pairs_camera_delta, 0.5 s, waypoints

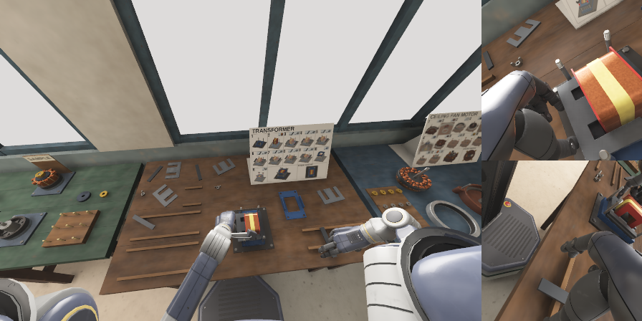R 366 345 611, 1 67 74, -99 10 -8, 96, tips 15 -12 123, 24 105 124, 7 106 126, -10 40 66, -21 39 59. L -25 282 677, 19 63 75, 8 75 -65, 24, tips 15 -20 124, 15 -74 125, 6 -43 74, -10 -40 66, -21 -40 59. Base. Camera 1541, 0 -65 -76

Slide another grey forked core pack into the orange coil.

R: position x=+0 y=+0 z=+0 thumb thumb_x=+0 thumb_y=+0 thumb_z=+1 index index_x=+0 index_y=+0 index_z=+0 middle middle_x=+0 middle_y=+0 middle_z=+0 ring ring_x=+0 ring_y=+0 ring_z=-1 little little_x=+0 little_y=+0 little_z=+0 | L: position x=+12 y=-1 z=+1 rotation rx=+0.0 ry=+0.0 rz=-0.2 thumb thumb_x=+0 thumb_y=+0 thumb_z=+0 index index_x=+0 index_y=+1 index_z=+0 middle middle_x=+0 middle_y=+0 middle_z=-1 ring ring_x=+0 ring_y=+0 ring_z=+0 little little_x=+0 little_y=+0 little_z=+0 | base forward=+0 left=+0 turn_left=+0.0
